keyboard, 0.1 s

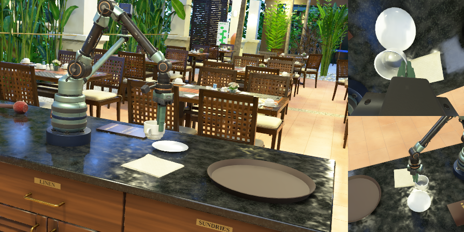R -22 385 1518, 0 100 0, 54 0 -84, 3. Camera 492, 2 21 98, 100 -8 0

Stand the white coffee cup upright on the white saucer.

> d15 f5 w11 x3
